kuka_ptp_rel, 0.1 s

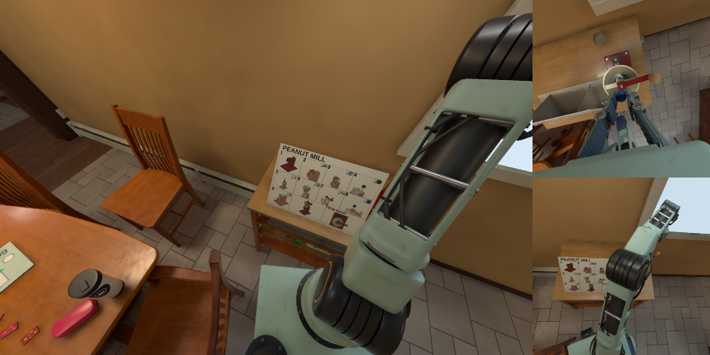R joints 25 35 -29 74 17 75 -35, 450 -384 344, 0 0 -100, -31 -95 0, 21. Torso joints 414. Base. Head 5 52. Camera -5 141 764, 61 5 -79, 9 -100 0

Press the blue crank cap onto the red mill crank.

GRIP(12.2)
